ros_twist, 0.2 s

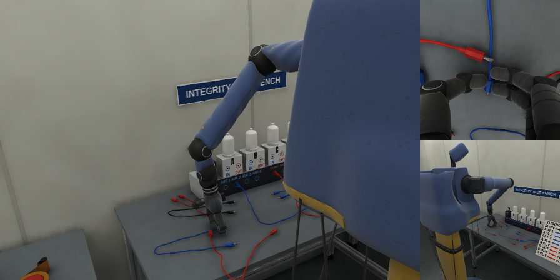R 628 45 4, -4 -13 -99, 95 -31 0, 4, tips 0 -15 158, 15 10 159, -15 13 160. Base. Camera -361 719 799, 79 -52 -32, -57 -82 -6

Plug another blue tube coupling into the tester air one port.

twist: {linear: {x: -0.002, y: -0.004, z: 0.000}, angular: {x: 0.01, y: 0.00, z: 0.02}}
gripper: {position: 0.000}
thumb: {thumb_x: 0.000, thumb_y: 0.007, thumb_z: -0.005}
index: {index_x: 0.000, index_y: -0.005, index_z: -0.002}
middle: {middle_x: 0.000, middle_y: -0.008, middle_z: -0.002}
cmd_vel: {linear: {x: 0.000, y: 0.000}, angular: {z: 0.00}}
